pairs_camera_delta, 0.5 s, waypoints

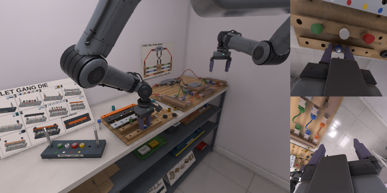R 506 -183 971, 2 92 40, 100 1 -8, 94. L -1 157 768, 2 91 40, 74 -28 60, 40. Base. Camera 490, -2 -92 -40

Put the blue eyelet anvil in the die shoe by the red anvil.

R: position x=+0 y=+0 z=+0 | L: position x=-1 y=+0 z=+0 grip=-40 | base forward=+0 left=+0 turn_left=+0.0
